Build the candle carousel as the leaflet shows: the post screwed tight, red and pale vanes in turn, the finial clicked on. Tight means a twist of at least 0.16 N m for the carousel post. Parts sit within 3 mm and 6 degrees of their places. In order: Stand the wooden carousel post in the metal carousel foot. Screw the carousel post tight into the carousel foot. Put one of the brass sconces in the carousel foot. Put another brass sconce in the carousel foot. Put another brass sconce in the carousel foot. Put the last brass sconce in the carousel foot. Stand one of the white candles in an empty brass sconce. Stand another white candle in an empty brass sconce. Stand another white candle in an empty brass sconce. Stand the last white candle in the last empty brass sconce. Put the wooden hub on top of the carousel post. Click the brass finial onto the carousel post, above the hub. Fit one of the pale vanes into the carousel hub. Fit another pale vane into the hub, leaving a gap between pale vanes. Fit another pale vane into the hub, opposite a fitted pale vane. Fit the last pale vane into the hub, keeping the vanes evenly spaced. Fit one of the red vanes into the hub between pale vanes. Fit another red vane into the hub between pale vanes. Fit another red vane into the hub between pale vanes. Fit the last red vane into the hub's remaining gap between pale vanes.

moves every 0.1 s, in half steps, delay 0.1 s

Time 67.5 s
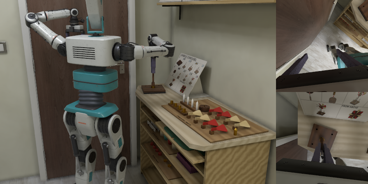C517 R530624789500600500509500400012e550570719 L383576787500600501589500454128e318520751

R500498500500600500500
R500498500500582500500
R500498500500562500514
R500498500500534500512
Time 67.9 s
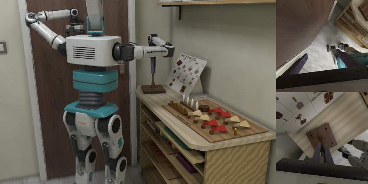C517 R530624789500600500444500417012e550570719 L383576787500600501589500454128e318520751

R500498500500512500500
hold
R500500500500496500500
R500502500500476500500
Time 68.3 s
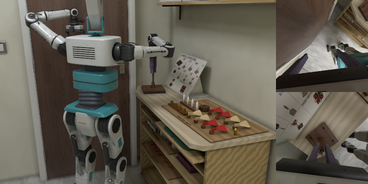C517 R530623789500600500436500423024e550570719 L383576787500600501589500454128e318520751

R500500500500450500500
R500500500500426500500
R500500500500408500500
R500500500500400500500
